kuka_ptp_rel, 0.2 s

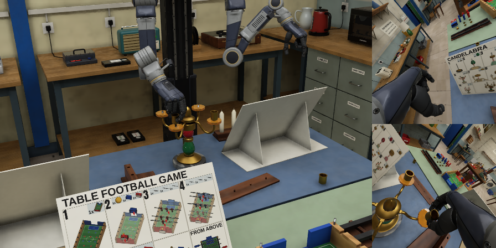R joints 18 15 1 93 27 -83 -46, 492 -251 248, 0 0 -100, 87 50 0, 20, tips 16 29 124, 24 64 125, 6 64 126, -10 42 56, -22 42 51. L joints -11 12 68 134 8 -106 -27, 303 400 367, 1 0 -100, -88 -47 0, 43, tips 15 -7 124, 15 -87 126, 6 -44 74, -10 -40 66, -21 -39 60. Torso joints 836. Base. Camera 1809 -740 811, -85 34 -39, 38 92 -3

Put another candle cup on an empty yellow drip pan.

R: PTP_REL {A1 0.07, A2 -0.55, A3 0.11, A4 0.17, A5 0.33, A6 0.75, A7 -0.50}
R: GRIP(5.2)
